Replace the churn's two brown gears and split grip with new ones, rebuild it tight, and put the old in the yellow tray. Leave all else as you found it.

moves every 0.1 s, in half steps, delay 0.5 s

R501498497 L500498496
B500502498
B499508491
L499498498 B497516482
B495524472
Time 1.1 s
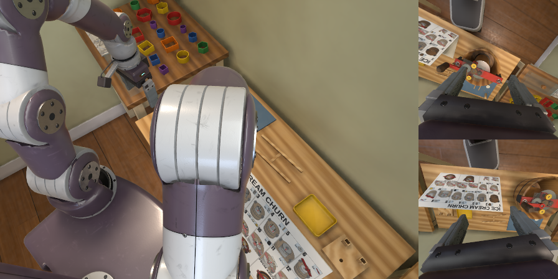C559 R501663332500600500426500567094e495556283 L440659384500600500426500567094e428551338

R491498500 B494532464
B494540456
B494546449
B493552441
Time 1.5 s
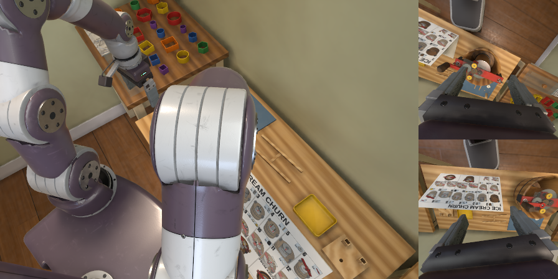C559 R502663332500600500428500569094e493556284 L441659385500600500428500569094e427551340

B492556436
B492560432
B492563429
B491565427
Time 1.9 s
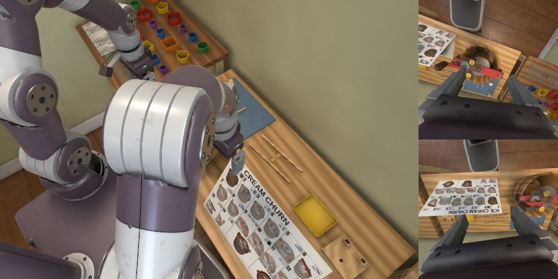C559 R495663333500600500437500578094e481556287 L442659394500600500437500578094e423551351

B491566426
B492568424
B492567425
R502500501 L502500501 B492564428
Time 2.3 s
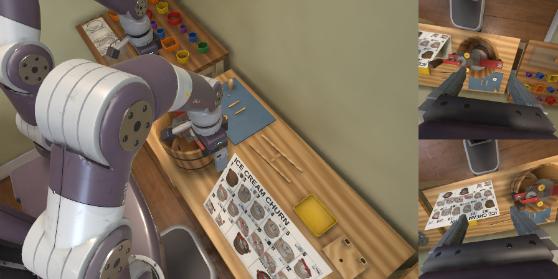C559 R487663337500600500454500589094e464556294 L447659408500600500454500589094e420551370

B492561432
B492558435
B493553440
B493547447
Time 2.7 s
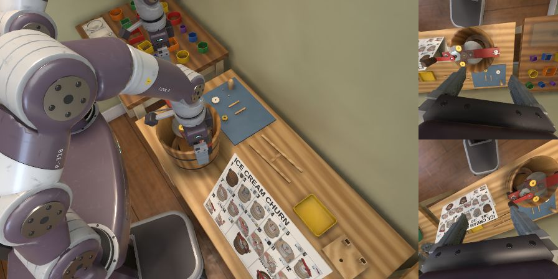C559 R479663344500600500475500597094e446556307 L456659422500600500475500597094e421551390

B494541453
B495533462
B496526471
B497518480
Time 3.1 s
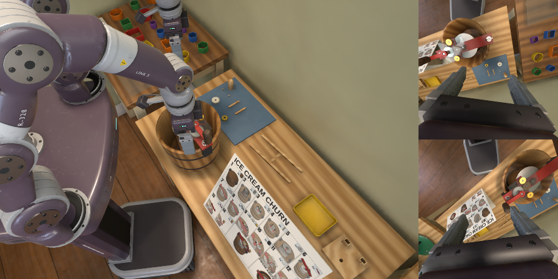C559 R473663351500600500495500600094e435556321 L466659432500600500495500600094e426551407

B498510488
hold
hold
hold
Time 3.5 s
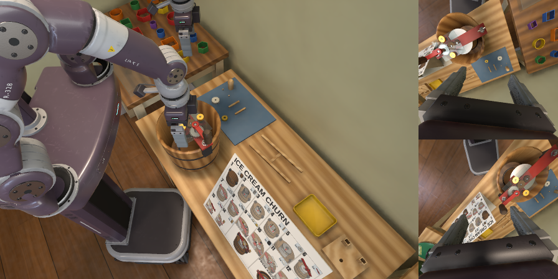C559 R471663356500600500507500600094e429556330 L474660437500600500507500600094e430551417

hold
hold
hold
hold
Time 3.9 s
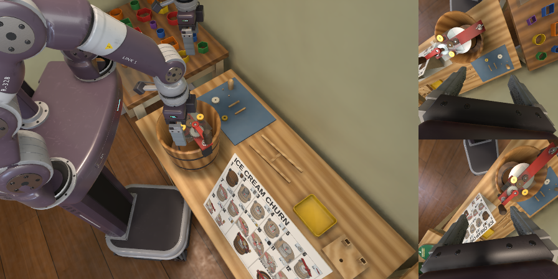C559 R471663356500600500509500600094e428556332 L475659437500600500509500600094e431551419

hold
hold
R496506497e500508500 L496506497e500508500
R498522500e500524500 L498522500e500524500
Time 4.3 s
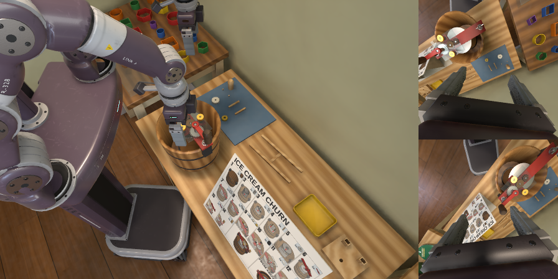C559 R471663357500600500509500600094e428556332 L475660437500600500509500600094e431551419

R498538500e500538500 L498536500e500538500
R498546498e502544500 L498546498e504544501
R498550498e506546503 L496550497e506546503
R498546498e502544502 L496544497e502544500
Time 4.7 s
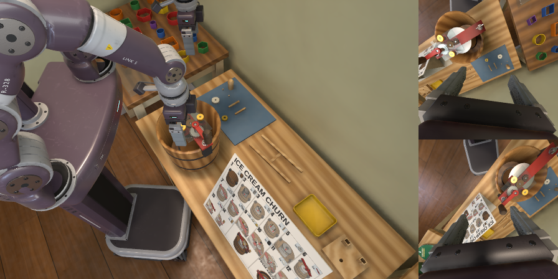C559 R471663356500600500509500600094e428557332 L475660437500600500509500600094e431552419

R496542497e500542500 L498540498e500542500
R496538497e498540500 L496540497e500542500
R496530497e494538497 L496530497e494538497
R496514499e492524497 L498514500e491524496
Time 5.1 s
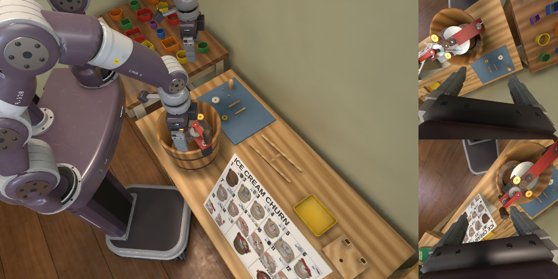C559 R471673357500600500509500600094e429566333 L475670437500600500509500600094e432561420

R496502499
hold
R498500498 L496498497
hold
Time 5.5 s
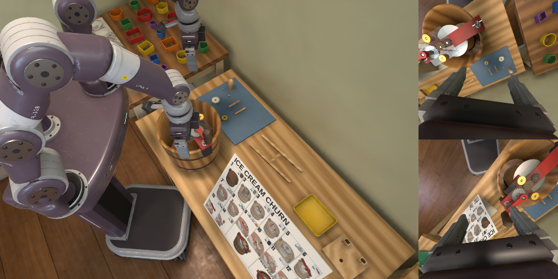C559 R471682356500600500509500600094e428575333 L475679437500600500509500600094e432570419

R496500497 L499498496
R484506485503504494500 L503500482500504500500
R473514469506510489460 L509500461500508500462
R472520454515520474460 L515500428500504500500
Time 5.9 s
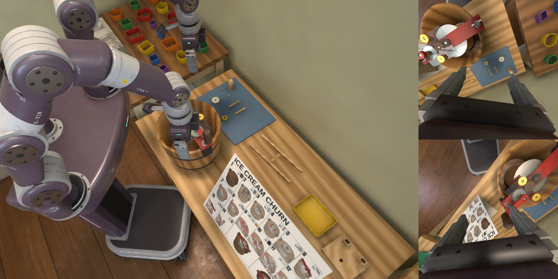C559 R470682357500600500509500600094e428576332 L475679437500600500509500600094e431571419

R481520450524530460460 L523502396500498498500
R496512453529534450463 L530504381500496498500
R510502459532534449500 L534504378
R521496465532534447500 L541506377498496500500
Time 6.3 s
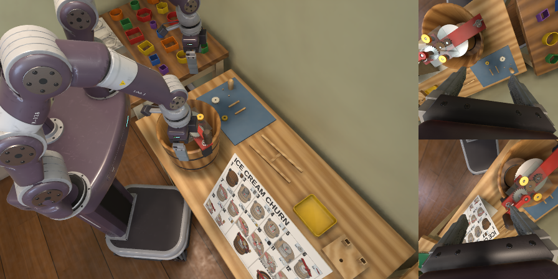C559 R468684354504600502512498599083e425575330 L476679434499600500512500599076e432571418

R528492469534534447500 L545506376496494499500
R536484472534532447500e531532500 L529500377
R541474475536530446500e544546502 L507492375496502499500e505506470
R538468479532522447500 L484490387498512500500e495500452
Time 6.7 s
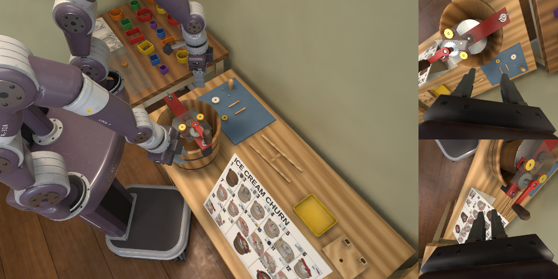C559 R467687344538591517530471591017e416573323 L483680410500600501510499600056e436572408

R535464484530514449500 L473490402498518500500
R520476500524490458500 L475494428498518500500
R505494519518464469500 L482498454498514500500
R497492528521446484500 L490500478498508500500
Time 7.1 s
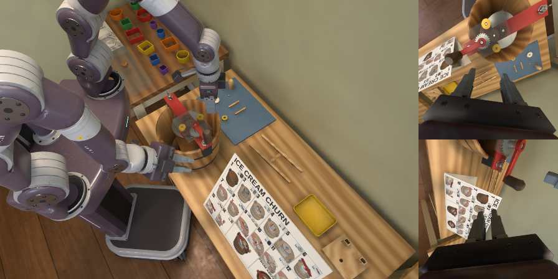C559 R475684338573564524531437571017e421579321 L489681384500600501508499600056e440575397

R491482527527438495500
R479482527530434505500 L498500500
R468488531530434514500
R458494531527434517500
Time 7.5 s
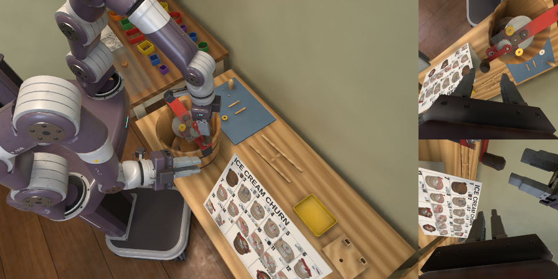C559 R480680338586534538506419559017e431591316 L485679367500600501520499598056e438575390

R448498527527436519500
R452496518530440524500
R462492509533444528500
R476490510528458523500
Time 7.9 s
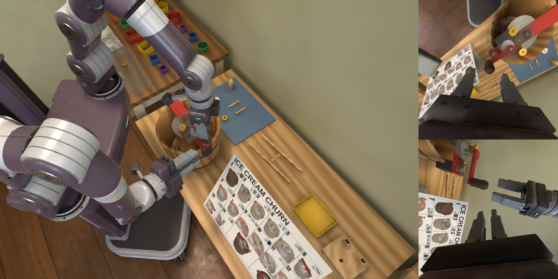C559 R476676344558523578486408537017e437595300 L484680366500600500521499598056e438575389

R485492516519474518500
R491494515510488510500
hold
R495500503 L496498501
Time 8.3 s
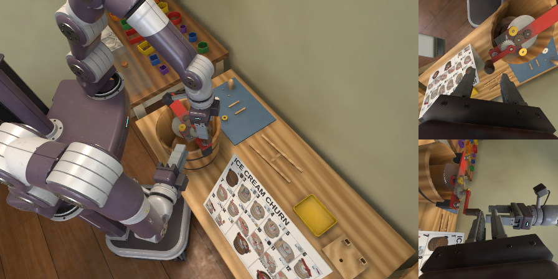C559 R467675348517509598492401510017e446602294 L484680366500600500521500598056e438575389

R498500502
hold
hold
hold
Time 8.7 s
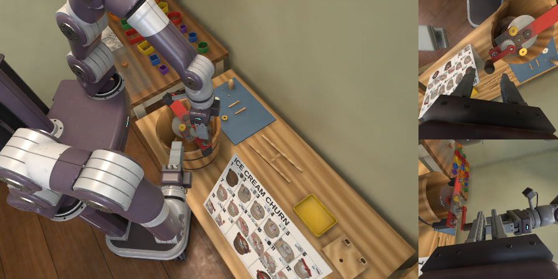C559 R465674350504500600500400500017e451607295 L484680366500600500521500598056e438575389

R498498502 L497498504
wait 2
R498498502
hold
L498506502
